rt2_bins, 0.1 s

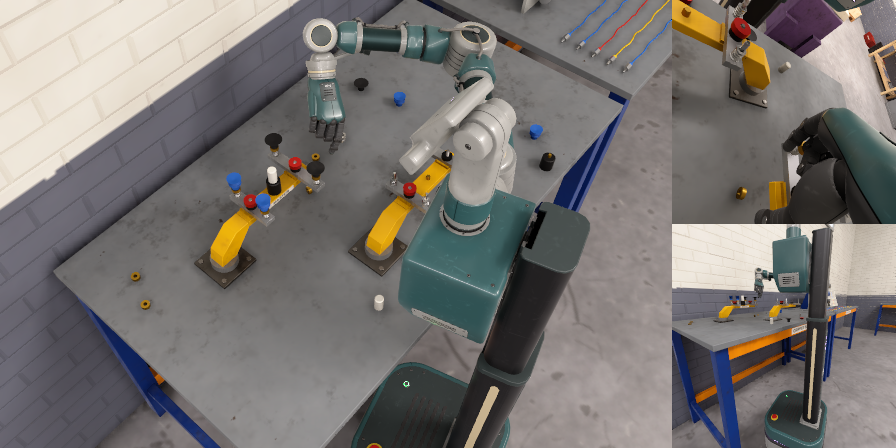R 439 -250 1028, 14 13 -98, -71 71 -1, 44, tips 15 6 125, 15 87 125, 7 43 75, -10 40 66, -21 39 60. Base. Camera -67 661 2155, 27 -51 -82, -89 -45 -2

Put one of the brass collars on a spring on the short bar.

0 126 126 121 137 119 132 184 128 130 128 128 125 128 128 128 128 128 128 128 128 128 128 128 128 128
